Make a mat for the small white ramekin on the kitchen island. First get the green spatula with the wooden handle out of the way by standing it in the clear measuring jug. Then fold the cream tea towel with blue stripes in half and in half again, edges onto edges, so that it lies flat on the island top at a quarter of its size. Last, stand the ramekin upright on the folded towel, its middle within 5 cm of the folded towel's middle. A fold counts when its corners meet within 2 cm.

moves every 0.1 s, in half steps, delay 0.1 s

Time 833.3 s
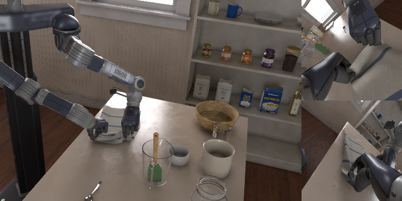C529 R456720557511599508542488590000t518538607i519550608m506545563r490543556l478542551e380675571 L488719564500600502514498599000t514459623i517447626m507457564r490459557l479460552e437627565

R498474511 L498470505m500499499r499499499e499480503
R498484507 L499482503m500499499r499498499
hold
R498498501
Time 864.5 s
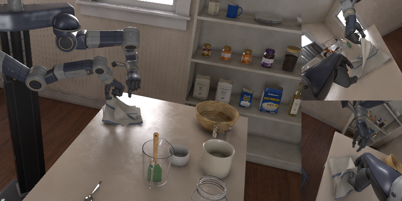C529 R466703614495600493562509578000t518538606i519551608m506545562r490543556l478542551e381672596 L486711643503588453489547588015t515474625i515432626m506457574r490460566l479461560e483630635

L485516467498500513500
L486524473499500511500
L491526480500500506500
L497524484e500510500
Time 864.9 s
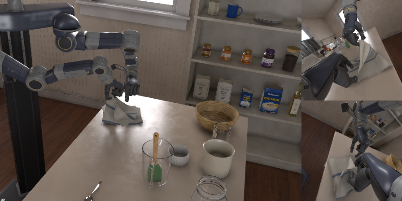C529 R466703614494600493562509578000t518538606i519551608m506545562r490543556l478542551e381672596 L483714636494588452484547587015t515474625i515432626m506457574r490460566l479461560e483632630

L500512481
L501500478
L509498482
L515498488
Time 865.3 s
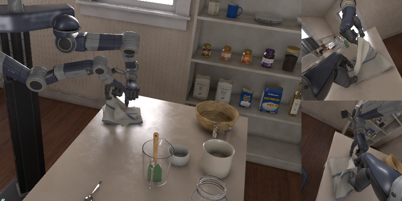C529 R466703614494600493563509578000t518538606i519551608m506545562r490543556l478542551e381672596 L484718632493587452484546587015t515474625i515432626m506457574r490460566l479461560e483633628

L518498496
L518498502
L512500504
L505498502
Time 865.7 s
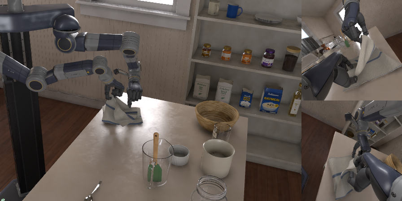C529 R466703614494600493563509578000t518538606i519551608m506545562r490543556l478542551e381672596 L488718630493587452484546587015t515474625i515432626m506457574r490460566l479461560e483633627

hold
L498498501
hold
hold
L491502499509500501500t500493500i500506500
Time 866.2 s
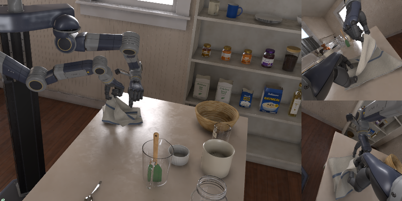C529 R466703614494600493562509578000t518538606i519551608m506545562r490543556l478542551e381672596 L489718631493587452484546587015t515474625i515432626m506457574r490460566l479461560e483633628

L486504496517502500500
L485504494520504502500t500494500i500506500
L486504496518504502500t500495500i501506500
L490502501511502501500t500495500i501506500
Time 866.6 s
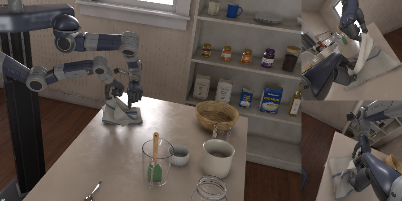C529 R466703614494600493562509578000t518538606i519551608m506545562r490543556l478542551e381672596 L487719630491592461485537592006t515468625i515438626m506457574r490460566l479461560e482631622

L493502504t500495500i501506500
Lt500495500i500506500
L497500503t500495500i500506500
L497500503t500494500i501507499
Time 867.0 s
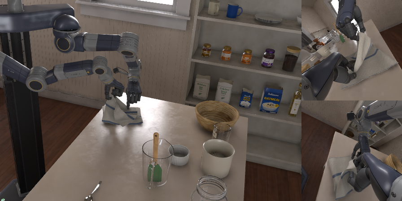C529 R466703614494600493562509578000t518538606i519551608m506545562r490543556l478542551e381672596 L486720631490594466485533593000t515463625i516444626m506457574r490460566l479461560e482631620

L497500503t500493500i501508498
L497500503t500492499
Lt501488495i502512496l500500499
Lt503470487i506528486m500500497r500500497l500500498
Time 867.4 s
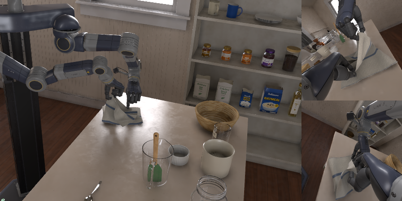C529 R466703614494600493562509578000t518538606i519551608m506545562r490543556l478542551e381672596 L486720631490593466485533593000t515461626i516447626m506457574r490460566l479461560e482631620

Lt506455476i509540474l501500497
Lt506451472i510543470m500500497r500500497
Lt506452473m500500497r500500497l501499497
Lm500500497r500500497
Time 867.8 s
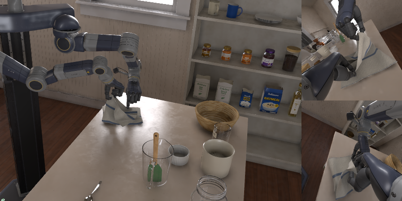C529 R466703614494600493563509578000t518538606i519551608m506545562r490543556l478542551e381672596 L486720631490593466485533593000t515460626i516447626m506457571r490460563l479461557e482631620

Lm500500497r500500497l500500498
Lm500500497r500499497l500500498
L498496501m500500497l500499498
R496498499 L497492499502500499500m500500497r500499498l500499498
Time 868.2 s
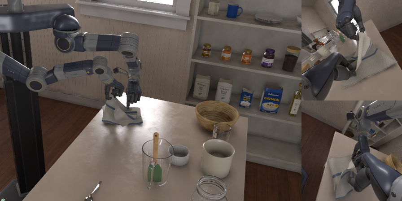C529 R466703614494600493563509578000t518538606i519551608m506545562r490543556l478542551e381672596 L486720631490593466485533593000t515459626i516447626m506457567r490460559l479460554e482631620

R494498496 L497484497501500497500m500500497r500499498l500499498
R493498492502500499500 L497470492501500496500m500499498e496472493
R490496489503500497500 L501458489502500495500r500499499l500499499
R489494487503500497500 L499454485505500496500m500499499
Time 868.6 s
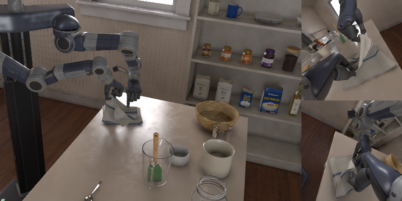C529 R465703613494600493562509578000t518538606i519551608m506545562r490543556l478542551e381673596 L486717630492594467486532594000t515459626i516447626m506456564r490459557l478459552e481628618

R490496482 L498452482503500497500r499499499
R492494475503500497500 L502450474502500495500e481468462
R494492470 L503452467502500495500r500499499e476476449
R494492464504500499500 L503452459502500495500e470482438
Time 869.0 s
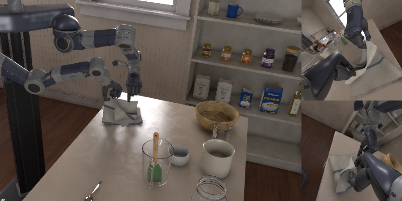C529 R464702609497600496563505578000t518538606i519551608m506545562r490543556l478542551e380675595 L487706626495595469487530595000t515459626i516447626m506455563r490458556l478458551e478619611

R496490459504500499500 L503454453502500495500e465478440
R496490457503500497500 L502456451502502495500e462476443
R496488459 L503456453502502493500e460482444
R497490461501500497500 L503458454502500495500
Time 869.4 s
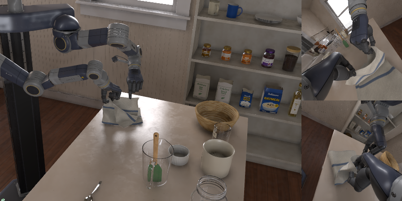C529 R464700600498600498563502578000t518538606i519551608m506545562r490543556l478542551e380676591 L489696616499596472488528595000t515459626i516447626m506455563r490457556l478458551e470614597

R497492465 L503462459502500495500
R496494476502500499500 L500472470
R497496486 L499482484e482500479
R498498494 L498492494
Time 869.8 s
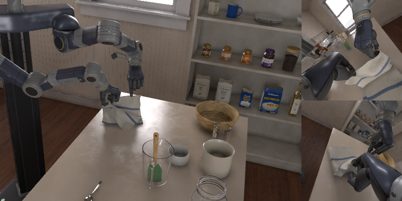C529 R464699592499600500563501578000t518538606i519551608m506545562r490543556l478542551e381675587 L490688607502596474490526596000t515459626i516447626m506455563r490457556l478458551e462609589

L497498499500500500500
hold
hold
hold
hold
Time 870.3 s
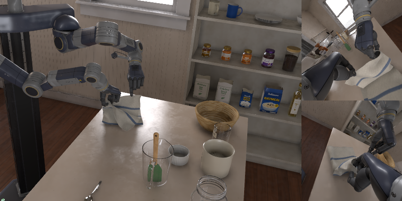C529 R464699591499600500563501578000t518538606i519551608m506545562r490543556l478542551e382675587 L490688606502597474490526596000t515459626i516447626m506455563r490457556l478458551e461610587

R496494499 L497494497
R497490499 L499490492
R497484499 L499482484
R497480497 L499474477e476490479
